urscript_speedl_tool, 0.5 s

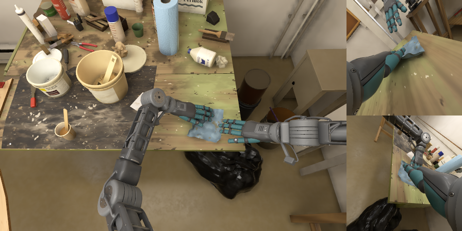R 244 736 267, -2 100 9, -91 -5 42, 29, tips 55 104 75, 27 142 97, 4 153 102, -17 145 97. L 41 811 393, 18 98 10, -98 17 6, 25, tips 56 -104 74, 26 -138 102, 4 -149 107, -17 -145 97. Base. Camera 1587, -3 89 46, 100 4 0

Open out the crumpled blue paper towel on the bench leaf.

speedl(in_tool([-0.033, 0.041, 0.092, -0.07, 0.00, -0.27]), a=5) # right
rq_move(179) # right
set_thumb([0.000, 0.000, 0.000]) # right
set_index([0.000, 0.000, 0.000]) # right
set_middle([0.000, 0.000, 0.000]) # right
set_ring([0.000, 0.000, 0.000]) # right
speedl(in_tool([-0.006, -0.018, -0.074, 0.00, 0.00, 0.00]), a=5) # left
rq_move(226) # left
set_thumb([0.000, 0.000, 0.000]) # left
set_index([0.002, -0.008, -0.007]) # left
set_middle([0.001, -0.009, -0.005]) # left
set_ring([0.000, 0.000, 0.000]) # left
set_base([0.000, 0.000, 0.000])
